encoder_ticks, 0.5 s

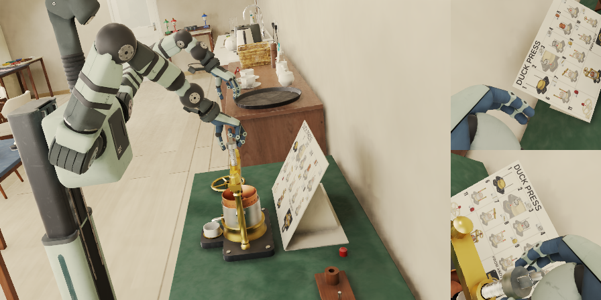R joints 148 8 48 119 34 -1 -3, 453 -1 319, -1 0 -100, 93 37 -1, 34, tips 13 15 105, 21 62 106, 5 62 105, -9 36 47. L joints 167 72 36 106 66 -21 -79, 453 370 380, 0 0 -100, -91 42 0, 44, tips 13 -11 105, 20 -67 105, 6 -68 105, -8 -34 56. Torso joints 727. Base. Camera 517 -1233 759, -6 94 -34, 99 1 -15
3733,2136,2599,3406,2433,2042,2011,34,13,15,105,21,62,106,5,62,105,-9,36,47,3951,2868,2453,3254,2804,1810,1145,44,13,-11,105,20,-67,105,6,-68,105,-8,-34,56,727,0,0,2048

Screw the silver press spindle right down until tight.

3627,2261,2516,3257,2125,1727,1290,50,13,9,105,20,70,106,6,70,105,-9,34,55,3952,2870,2452,3252,2805,1810,1141,44,14,-12,105,20,-67,105,6,-68,105,-8,-34,56,727,0,0,2048
